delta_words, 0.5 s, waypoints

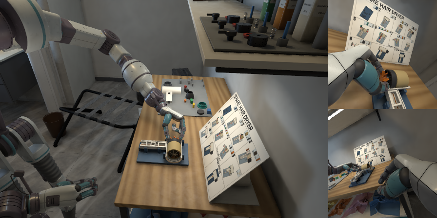R -272 661 481, 40 50 77, 92 -25 -32, 6, tips 22 45 153, 30 71 155, 6 71 154. L 64 663 745, -3 56 -83, -100 1 5, 21, tips 23 -28 153, 22 -85 154, 9 -55 80. Base. Camera 728, 1 56 83, 100 -2 0

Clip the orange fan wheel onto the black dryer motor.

R right 0 tipaway 0 open 1t500501499i500500500m500500500 L down 1 tipaway 0 open 14t498511500i499494500m499500512 B500500500
